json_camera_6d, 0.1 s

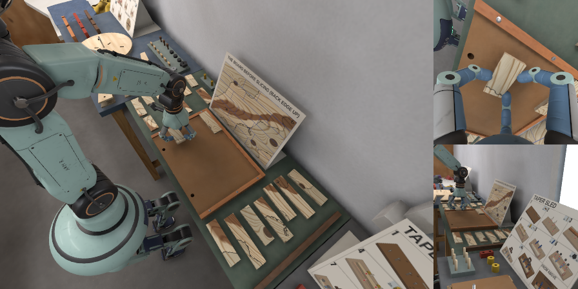R -145 -35 792, -3 56 83, 82 -46 34, 43, tips 0 -32 133, 24 15 132, -24 15 132. Base. Camera 693, 0 -54 -84
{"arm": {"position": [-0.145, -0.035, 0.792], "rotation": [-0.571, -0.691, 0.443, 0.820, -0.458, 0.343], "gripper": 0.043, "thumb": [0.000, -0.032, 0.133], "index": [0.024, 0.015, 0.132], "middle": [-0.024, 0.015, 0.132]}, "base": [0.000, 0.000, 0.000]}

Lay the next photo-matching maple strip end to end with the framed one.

{"arm": {"position": [-0.122, -0.036, 0.789], "rotation": [-0.571, -0.691, 0.443, 0.821, -0.458, 0.342], "gripper": 0.028, "thumb": [0.000, -0.026, 0.131], "index": [0.022, 0.011, 0.131], "middle": [-0.022, 0.011, 0.130]}, "base": [0.000, 0.000, 0.000]}
